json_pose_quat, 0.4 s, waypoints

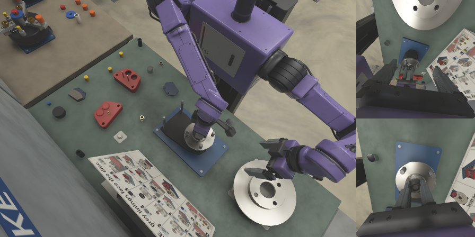R 376 158 145, 0 0 -100, 94 35 0, 26. L 355 355 254, 8 -46 -88, 98 18 0, 94. Base. Camera 676 293 888, -34 -28 -90, -71 70 5
{"right": {"position": [0.376, 0.158, 0.145], "rotation": [0.000, -0.572, -0.820, 0.000], "gripper": 0.026}, "left": {"position": [0.355, 0.355, 0.254], "rotation": [0.186, 0.623, 0.744, -0.155], "gripper": 0.094}, "base": [0.000, 0.000, 0.000]}

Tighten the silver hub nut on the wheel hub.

{"right": {"position": [0.376, 0.158, 0.146], "rotation": [0.001, -0.550, -0.835, 0.000], "gripper": 0.038}}
